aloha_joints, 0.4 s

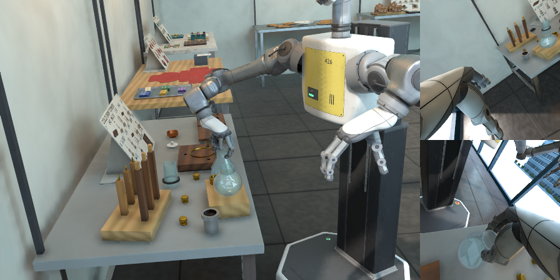R joints 38 61 -41 129 100 -75 -48, 445 -182 112, 0 0 -100, -38 92 0, 40, tips 14 22 134, 26 78 135, 6 79 135, -11 44 68. L joints -12 76 40 125 92 -84 3, 443 519 315, 0 0 -100, -92 39 0, 104, tips 9 10 133, 25 -112 135, 6 -113 135, -11 -113 131. Torso joints 655. Base. Camera 1052 1176 727, -36 -87 -35, -91 41 -7
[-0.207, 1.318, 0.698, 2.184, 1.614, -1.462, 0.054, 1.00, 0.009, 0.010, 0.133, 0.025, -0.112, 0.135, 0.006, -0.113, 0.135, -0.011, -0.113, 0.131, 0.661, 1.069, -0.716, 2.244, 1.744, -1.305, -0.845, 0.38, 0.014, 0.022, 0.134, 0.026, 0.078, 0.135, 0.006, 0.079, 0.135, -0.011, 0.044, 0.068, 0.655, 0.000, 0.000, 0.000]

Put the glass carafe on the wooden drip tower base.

[-0.207, 1.317, 0.699, 2.184, 1.614, -1.462, 0.053, 1.00, 0.009, 0.010, 0.133, 0.025, -0.112, 0.135, 0.007, -0.113, 0.135, -0.011, -0.113, 0.131, 0.703, 1.093, -0.679, 2.267, 1.806, -1.327, -0.808, 0.24, 0.016, 0.051, 0.126, 0.024, 0.063, 0.131, 0.007, 0.064, 0.130, -0.011, 0.045, 0.063, 0.655, 0.000, 0.000, 0.000]
